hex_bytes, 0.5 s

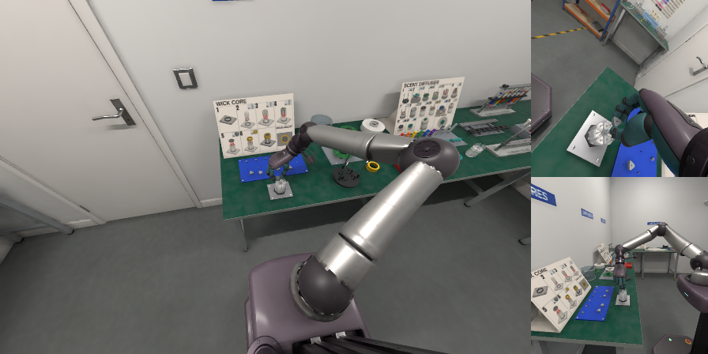R 55 621 491, 1 100 -2, -98 1 -22, 16, tips 15 31 124, 24 62 126, 6 62 125, -10 41 64, -22 39 57. Base. Head -9 52. Camera 1518, 0 78 62, 100 0 0

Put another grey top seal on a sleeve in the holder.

8067FD82A800800800DB58017EB800800800800800800800800800800800800800800800800800800
